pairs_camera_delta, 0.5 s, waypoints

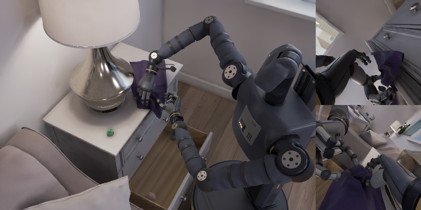R -56 -22 1677, -15 83 54, -30 49 -82, 31, tips 15 24 125, 23 70 125, 6 70 125, -10 40 66, -21 39 60. L 25 -32 1673, -72 -56 41, -67 42 -61, 44, tips 15 -17 124, 24 -77 125, 6 -76 125, -10 -41 66, -22 -39 60. Camera 2007, 1 -66 -75

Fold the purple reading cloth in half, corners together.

R: position x=-1 y=+2 z=+3 rotation rx=-0.2 ry=+0.0 rz=+0.0 grip=+4 thumb thumb_x=-1 thumb_y=-3 thumb_z=+1 index index_x=+0 index_y=+0 index_z=+0 middle middle_x=+0 middle_y=+0 middle_z=+0 ring ring_x=+0 ring_y=+0 ring_z=+0 little little_x=+0 little_y=+0 little_z=+0 | L: position x=+30 y=+17 z=-35 rotation rx=+3.8 ry=+8.3 rz=-8.6 grip=+1 thumb thumb_x=+0 thumb_y=+1 thumb_z=+0 middle middle_x=+0 middle_y=+0 middle_z=+0 ring ring_x=+0 ring_y=+1 ring_z=+0 little little_x=+0 little_y=+0 little_z=+0
